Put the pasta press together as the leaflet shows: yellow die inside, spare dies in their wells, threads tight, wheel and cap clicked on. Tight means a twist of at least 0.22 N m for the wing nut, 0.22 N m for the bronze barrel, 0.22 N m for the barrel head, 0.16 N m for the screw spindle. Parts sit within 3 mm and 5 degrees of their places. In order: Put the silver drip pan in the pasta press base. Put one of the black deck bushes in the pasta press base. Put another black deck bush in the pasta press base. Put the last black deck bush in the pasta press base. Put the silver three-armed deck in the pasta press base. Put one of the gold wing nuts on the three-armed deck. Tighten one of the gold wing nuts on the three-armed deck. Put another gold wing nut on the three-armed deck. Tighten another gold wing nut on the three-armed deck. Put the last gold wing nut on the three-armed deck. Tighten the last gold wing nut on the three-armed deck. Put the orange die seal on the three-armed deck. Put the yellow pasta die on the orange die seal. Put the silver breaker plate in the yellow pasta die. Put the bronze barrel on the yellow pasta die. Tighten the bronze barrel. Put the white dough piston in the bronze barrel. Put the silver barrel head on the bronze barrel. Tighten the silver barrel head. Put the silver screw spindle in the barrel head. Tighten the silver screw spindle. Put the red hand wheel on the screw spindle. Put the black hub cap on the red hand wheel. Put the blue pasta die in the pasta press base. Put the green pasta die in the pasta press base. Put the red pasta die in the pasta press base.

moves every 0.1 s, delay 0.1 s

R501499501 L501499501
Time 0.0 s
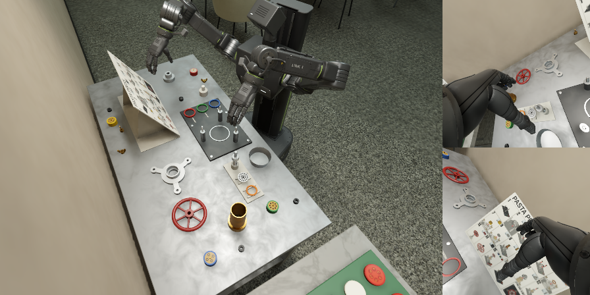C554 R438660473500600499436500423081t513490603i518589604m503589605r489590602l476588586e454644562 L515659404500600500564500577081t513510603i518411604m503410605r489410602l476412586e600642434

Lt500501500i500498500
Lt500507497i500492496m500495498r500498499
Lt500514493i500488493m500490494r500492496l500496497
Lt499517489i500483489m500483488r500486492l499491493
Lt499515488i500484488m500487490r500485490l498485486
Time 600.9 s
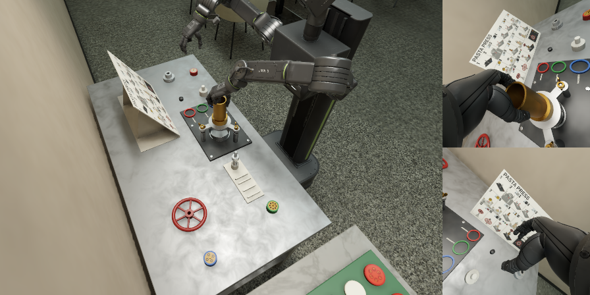C554 R468658503500600499412500452059t512504605i520575606m505575606r492534555l482533550e509636584 L498680438499600499597500477049t513491605i519429605m505431605r492464547l482465543e573607387

L501500499500526500500
L501500499501526500500
L501501499501526500500t501479497i498511499
L501501499501526500500
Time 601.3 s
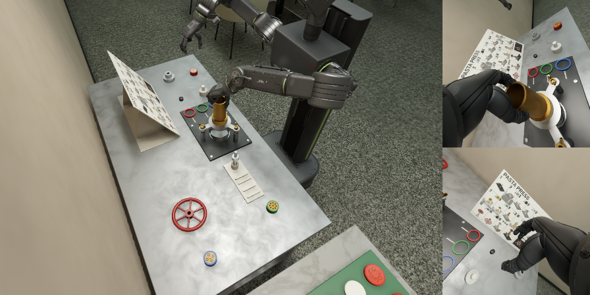C554 R468658503500600499412500452059t512504605i520575606m505575606r492534555l482533550e509636584 L497680438499600499585501448049t511491604i521430605m506431605r492464547l482465543e573617380

L502501499500526500500
L502501499500526500500
L502501499500526499500
L502501499501527499500
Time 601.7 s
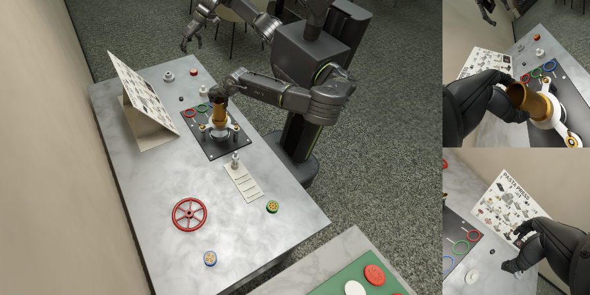C554 R468658503500600499412500452059t512504605i520575606m505575606r492534555l482533550e509636584 L497680438498600499567501426049t512491604i520429605m506431605r492464547l482465543e571626376

L502501499501527499500
L502501500501527500500
L502501500500526500500
L502501500500526500500
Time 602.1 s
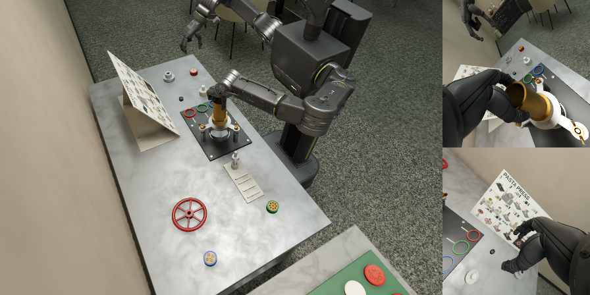C554 R468658503500600499412500452059t512504605i520575606m505575606r492534555l482533550e509636584 L497680439498600500544501410049t512491604i520429605m506431605r492464547l482465543e567634375

L502501500500526499500
L502501499500527499500t502479497i499512499
L502501499500527499500
L502501499500526499500
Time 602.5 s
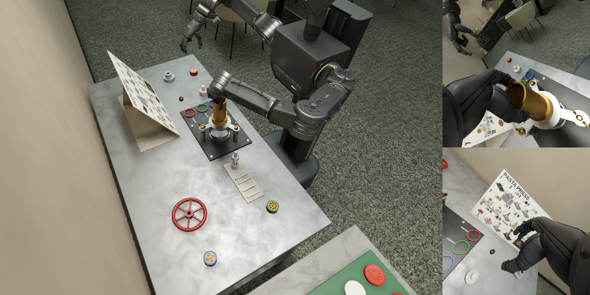C554 R468658503500600499412500452059t512504605i520575606m505575606r492534555l482533550e509636584 L497680439498600501520501402049t512491604i520429605m506431606r492464547l482465543e564638376

L502501499500522499500
L502501499500517499500
L502501499500511500500
hold
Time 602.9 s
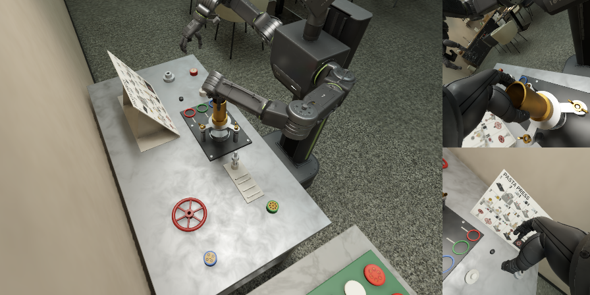C554 R468658503500600499412500452059t512504605i520575606m505575606r492534555l482533550e509635584 L497680439499600501497501400049t513491604i520429605m506431606r492464547l482465543e559641379

hold
hold
L502501499500500499500
L501500499500500500500
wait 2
L502500499
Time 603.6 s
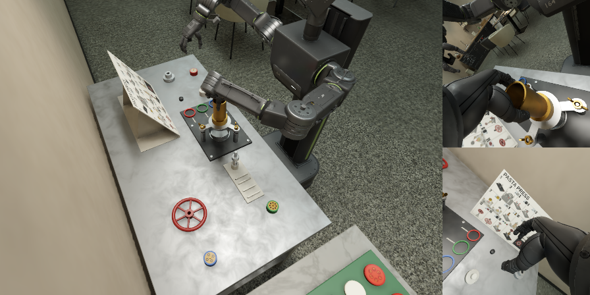C554 R468658503500600499412500452059t512504605i520575606m505575606r492534555l482533550e509635584 L497680439498600501494501400049t513491604i520429605m506431606r492464547l482465543e558642380

hold
Lt501488499i499507500m500508499
Lt500499500i500501500m500501500
Lt500501500i500499500m500499500
Lt500502500i500499500m500499500
Lt500502500i500498500m500498500
Lt500503500i500498500m500498500
Lt500508500i500492500m500493500r500500501l500501502
Lt500510500i500490500m500490500r500502505l500501504
Li500494500m500492500r500501503
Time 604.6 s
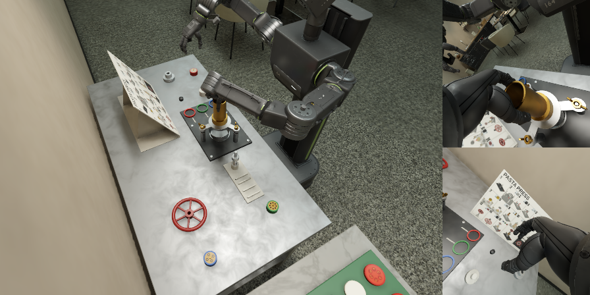C554 R468658503500600499412500452059t512504605i520575606m505575606r492534555l482533550e509636584 L497680439498600501494501400059t513496605i520424605m506426606r492464547l482466543e558642380

Lt500504500i500499500r500502505
L502499500m500500499r500501504l500500501
L505499500r500501504l500500501e502496499
L506499499500496499500t500499500l501501503e505494497
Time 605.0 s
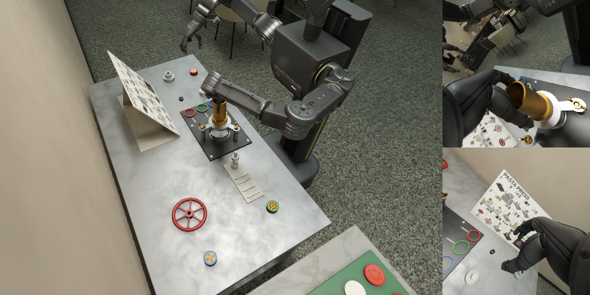C554 R468658503500600499412500452059t512504605i520575606m505575606r492534555l482533550e509636584 L497680439498600501494501400073t513504605i520418605m506418606r492466553l482466547e558642380

L506500499500487499500e511492493
L504499498501473499500e518489488
L502499499501458500500l500500501e526482484
L501499499501446500500e531472486
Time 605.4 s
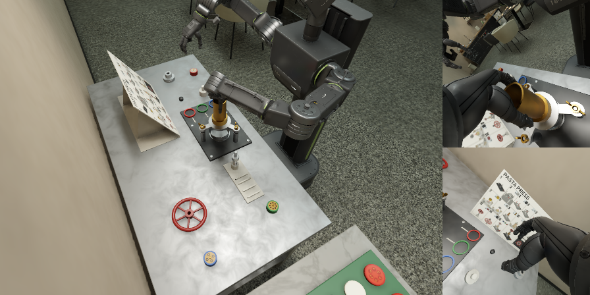C554 R468658503500600499412500452059t512504605i520575606m505575606r492534555l482533550e509636584 L498680439499600501505501400072t513503605i520418605m506419605r492466555l482467550e561640378

L501499500501440500500e530461492
L502499500501437500500e527449503
L502498501502437501500e520438517
L502498501502437501500e513435530
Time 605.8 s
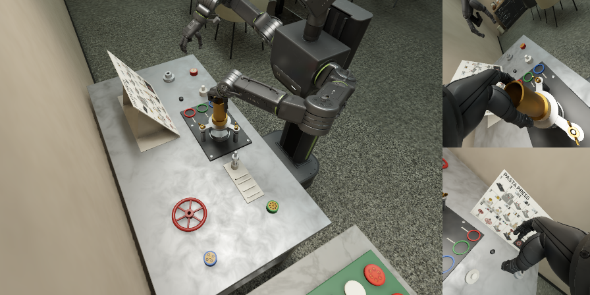C554 R468658503500600499412500452059t512504605i520575606m505575606r492534555l482533550e509636584 L498681438500600500562500421072t513503605i520418605m506419605r492466555l482467550e570629375

L502498501501437501500e504440539
L502499500501436501500e494450543
L501499499500436501500e486461546
L500499499500435501500e479470548
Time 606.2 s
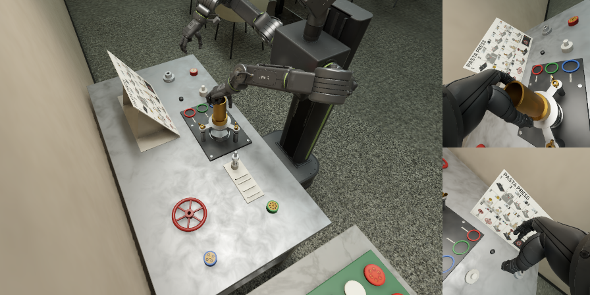C554 R468658503500600499412500452059t512504605i520575606m505575606r492534555l482533550e509636584 L499681439500600501598500478072t513503605i520418605m506419605r492466555l482467550e573610385

L500498499499436501500e474480548
L500498499499435501500
L501498500499436501500
L501499501499436500500e471493555
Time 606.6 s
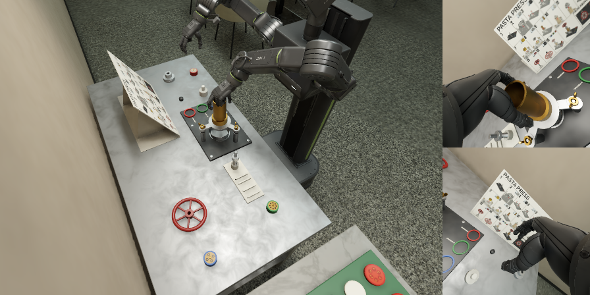C554 R468658503500600499412500452059t512504605i520575606m505575606r492534555l482533550e509636584 L499680438499600502589500546072t513503605i520418605m506419605r492466555l482467550e566602399

L502499501499436500500e472497555
L502499500499440500500e475501550
L502499501499449500500e481501545
L502499501500463499500e488500537
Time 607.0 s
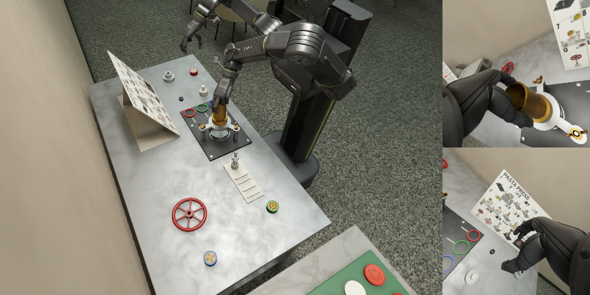C554 R468658503500600499412500452059t512504605i520575606m505575606r492534555l482533550e509635584 L498680438498600501539500592072t513503605i520418605m506419605r492466555l482467550e558600415

L502499501500478499500
hold
hold
Lt500495500i500505500m500506500
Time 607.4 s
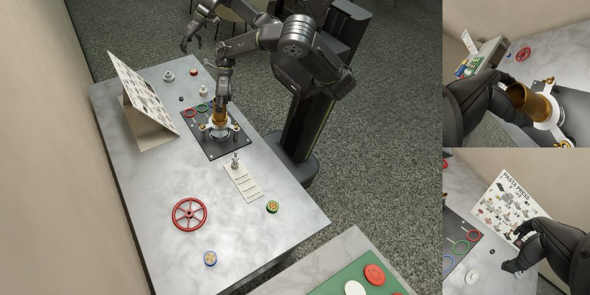C554 R468658503500600499412500452059t512504605i520575606m505575606r492534555l482533550e509635584 L499680439499600500507500600072t513503605i520418605m506419605r492466555l482467550e556600424

Lt500490500i500510500m500511500
Lt500489500i500511500m500512500
Lt500489500i500511500m500512501
Lt500501500i500511500m500511500
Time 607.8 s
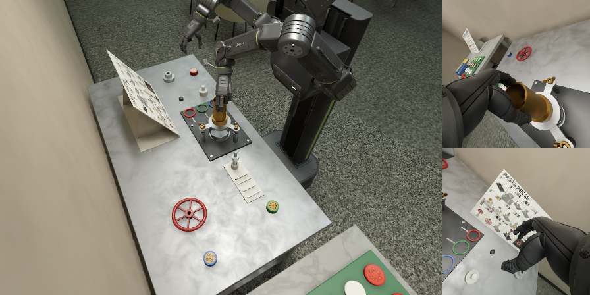C554 R468658503500600499412500452059t512504605i520575606m505575606r492534555l482533550e509635584 L499680439499600500506500600053t513494605i520429606m506430605r492466555l482467550e556600424

L501500499t500497500i499500500m500501500
Lt500488499i499503499m499503498r500500499l500500498
Lt501477498i499505499m499506498r500500497
Lt501476497i500508499m500508498l501500498
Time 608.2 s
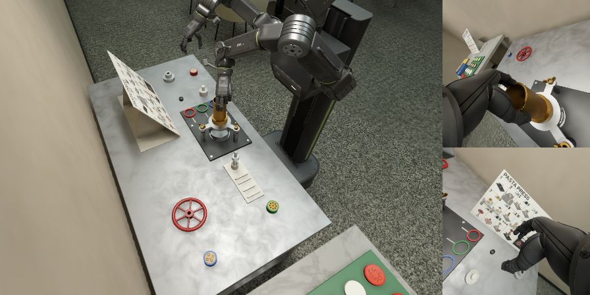C554 R468658502500600499412500452059t512504605i520575606m505575606r492534555l482533550e509635584 L499680438499600500506500600051t513495605i520430605m506432605r492466555l482467550e556600424

Lt502477497i499511499m500511498l501500498
Li499512499m500512498r500500498
Lr500500498l500500498
Li499511499m500511498r500500498l500500498
hold
Lr500500498l500500498
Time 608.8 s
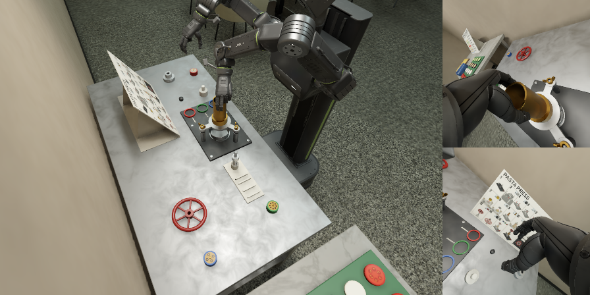C554 R468658503500600499412500452059t512504605i520575606m505575606r492534555l482533550e509635584 L499680439499600500506500600049t512493605i520431605m505432605r492466550l482467546e556600424

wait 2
L501500499500504500500r499499499l500499499
L501500499500508500500
L501500499500514500500
L501501499500520500500
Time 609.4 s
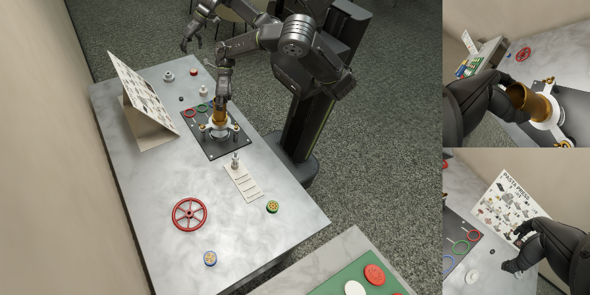C554 R468658503500600499412500452059t512504605i520575606m505575606r492534555l482533550e509635584 L499680439499600500509500600049t513493605i520431605m505432605r491466548l482466544e556600423

L501501499500524500500r500499499l500499499
L501500499500526500500
L501500499500526500500
L501501499500526501500
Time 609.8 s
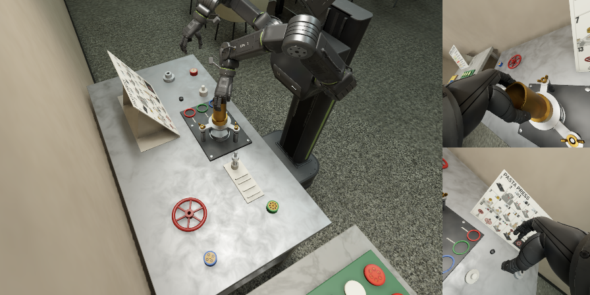C554 R468658503500600499412500452059t512504605i520575606m505575606r492534555l482533550e509635584 L499680438499600500532500595049t514493605i519431605m505432605r491465547l482465543e558599420

L501501499500526501500t500477496r500499499
L501500499500526500500
L501500499501526500500
L501500499501526500500
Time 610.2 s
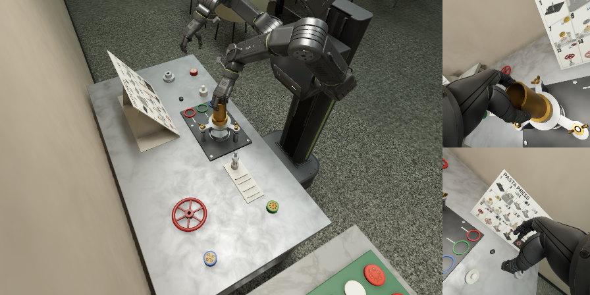C554 R468658503500600499412500452059t512504605i520575606m505575606r492534555l482533550e509635584 L498680438499600500557500582049t514493605i520431605m505432605r492464547l482465543e561598414

L501500499501526500500
L501501499500526500500
L501501499500526500500
L501500499500526500500t499477497
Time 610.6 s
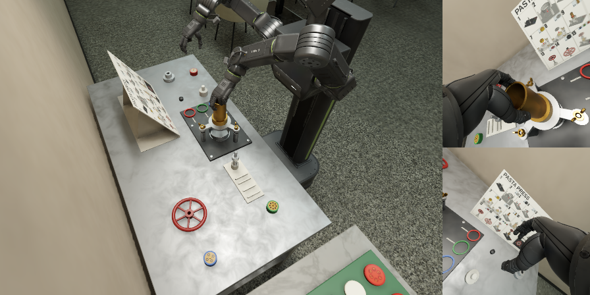C554 R468658503500600499412500452059t512504605i520575606m505575606r492534555l482533550e509636584 L498680438500600501578500563049t514493604i520431605m505432605r492464547l482465543e565599406

L502500499501526500500
L501500499501526500500
L502501499501526500500
L502501499500526500500
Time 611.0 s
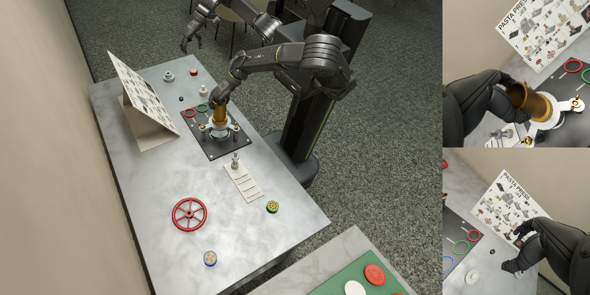C554 R468658503500600499412500452059t512504605i520575606m505575606r492534555l482533550e509636584 L498680438500600501594499535049t514493604i520431605m505432605r492464547l482465543e568602397

L502500499500526500500
L501500499500526500500t498478496
L501501499501526500500
L501501499501526500500
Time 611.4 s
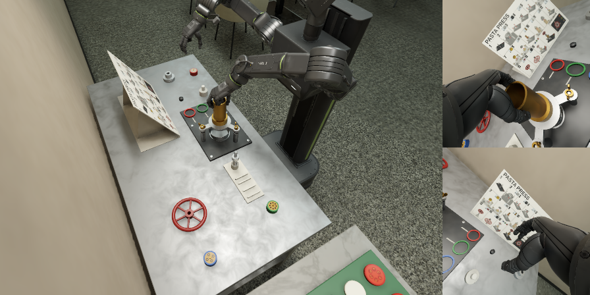C554 R468658503500600499412500452059t512504605i520575606m505575606r492534555l482533550e509636584 L498681438500600501600499507049t513492604i520430605m505432605r492464547l482465543e571606390

L502501499501526500500
L501500499500526500500
L501501499500526500500
L501501499500526500500
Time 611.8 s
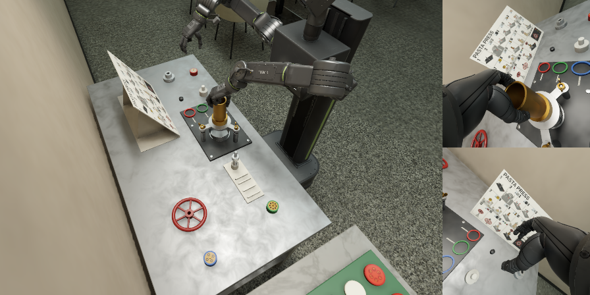C554 R468658503500600499412500452059t512504605i520575606m505575606r492534555l482533550e509636584 L498681438501600501598500482049t513492604i520430605m505431605r492464547l482465543e572610385

L501501499501526499500
L501501499501526499500
L501501499501526499500
L502501499501526500500
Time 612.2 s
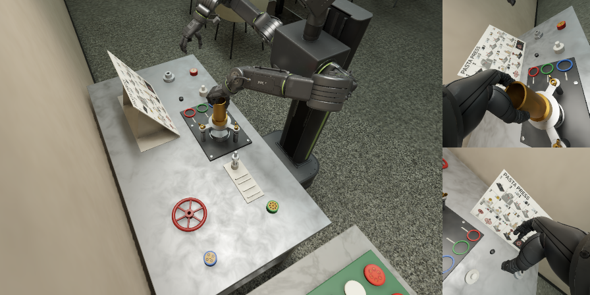C554 R468658503500600499412500452059t512504605i520575606m505575606r492534555l482533550e509636584 L497681438501600501589499455049t512491604i520430605m505431605r492464547l482465543e572617380

L502501499500526500500
L502501499500526500500
L502501499500526499500
L502501499501526499500
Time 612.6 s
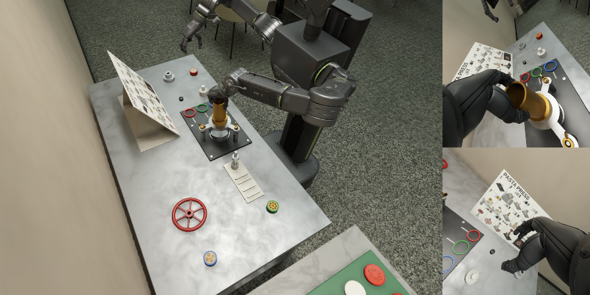C554 R468658503500600499412500452059t512504605i520575606m505575606r492534555l482533550e509636584 L497681438501600501573500432049t512491604i520430605m505431605r492464547l482465543e571626376

L501501499501527499500
L501501499501527499500t499480497i499513499m500513497
L502501499500527500500
L502501499500526500500
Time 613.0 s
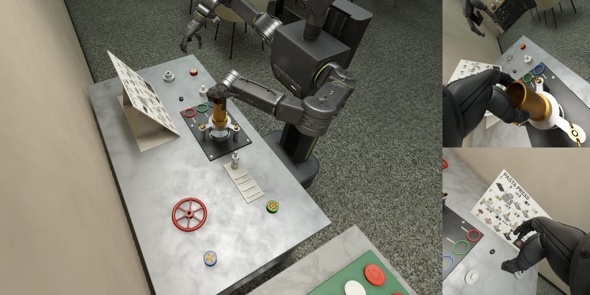C554 R468658503500600499412500452059t512504605i520575606m505575606r492534555l482533550e509636584 L497681439502600501551500414049t512491604i520429605m505431605r492464547l482465543e567634375

L502501499500526500500
L502501499500526499500
L502501499500527499500
L502501499500526499500
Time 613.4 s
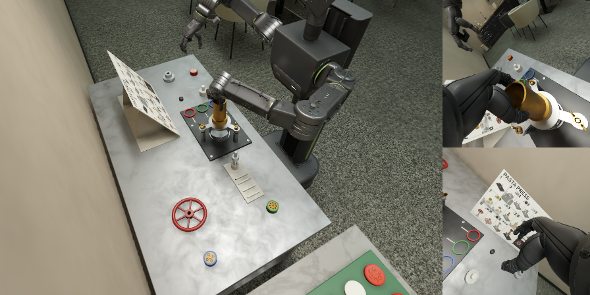C554 R468658503500600499412500452059t512504605i520575606m505575606r492534555l482533550e509636584 L497681439501600500525500403049t511491604i520429605m505431605r492464547l482465543e563639376

L502501499500523499500t501480498
L502501499500518499500
L502500499500512500500
hold
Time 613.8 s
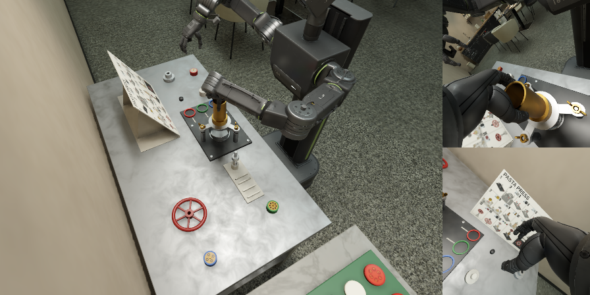C554 R468658503500600499412500452059t512504605i520575606m505575606r492534555l482533550e509635584 L497681439502600500500500400049t511491604i520429605m505430605r492464547l482465543e558642380

Lt503480497
hold
hold
L502499499500500500500
hold
